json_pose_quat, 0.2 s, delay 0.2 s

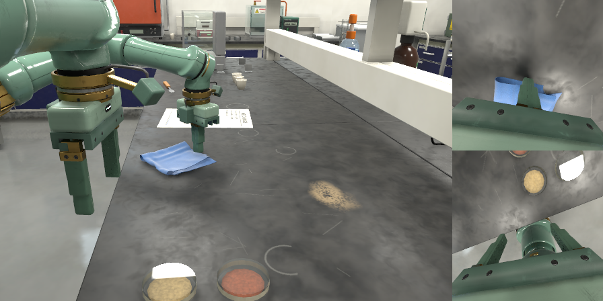R 443 -73 135, 0 0 -100, -17 -99 0, 90. L 590 348 13, 0 0 -100, 60 -80 0, 0. Camera 558 -521 363, 11 92 -38, 99 -11 1
{"right": {"position": [0.443, -0.073, 0.135], "rotation": [0.001, -0.996, 0.084, -0.001], "gripper": 0.090}, "left": {"position": [0.590, 0.348, 0.013], "rotation": [0.001, 0.949, 0.315, 0.002], "gripper": 0.000}}

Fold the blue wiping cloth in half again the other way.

{"left": {"position": [0.569, 0.370, 0.011], "rotation": [-0.002, 0.899, 0.438, -0.001]}}
